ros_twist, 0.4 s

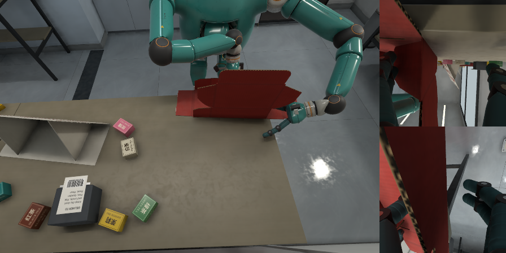R 345 77 804, 33 10 -94, -95 1 -33, 60, tips 0 -39 146, 12 37 147, -12 38 147. L 525 190 837, -1 -89 -45, 100 -1 0, 126, tips 0 75 146, 12 -74 146, -12 -76 146. Base. Camera 959 -71 1491, -51 -6 -86, -5 100 -4

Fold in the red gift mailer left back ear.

right_twist: {linear: {x: 0.000, y: 0.000, z: 0.000}, angular: {x: 0.00, y: 0.00, z: 0.00}}
right_gripper: {position: 0.058}
right_thumb: {thumb_x: 0.000, thumb_y: 0.001, thumb_z: -0.003}
right_index: {index_x: 0.000, index_y: 0.000, index_z: 0.000}
right_middle: {middle_x: 0.000, middle_y: 0.000, middle_z: 0.000}
left_twist: {linear: {x: -0.032, y: 0.174, z: 0.005}, angular: {x: 0.00, y: 0.00, z: 0.00}}
left_gripper: {position: 0.126}
left_thumb: {thumb_x: 0.000, thumb_y: 0.000, thumb_z: 0.000}
left_index: {index_x: 0.000, index_y: 0.000, index_z: 0.000}
left_middle: {middle_x: 0.000, middle_y: 0.004, middle_z: 0.002}
cmd_vel: {linear: {x: 0.000, y: 0.000}, angular: {z: 0.000}}
